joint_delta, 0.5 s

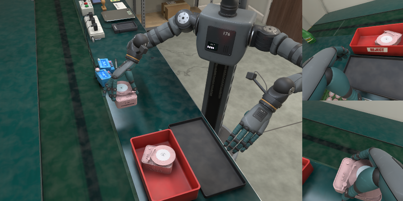R joints 41 49 -19 117 37 -96 83, 509 -257 147, 32 35 -88, 71 -70 -3, 83, tips 10 0 126, 26 98 127, 2 98 128, -15 130 111, -36 120 89. L joints 88 64 -82 100 -95 50 -147, 525 192 148, 4 -32 -95, -98 17 -10, 96, tips 10 11 123, 21 -116 118, 4 -115 124, -14 -116 119, -28 -114 95. Torso joints 611. Camera 1229 219 867, -67 -34 -66, -45 89 0

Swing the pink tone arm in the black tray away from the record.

R525459477531577521407485t501524502i501490502m500489500r500500500l500500500 Lt500500500i500501500m499500500r499500500l500500500
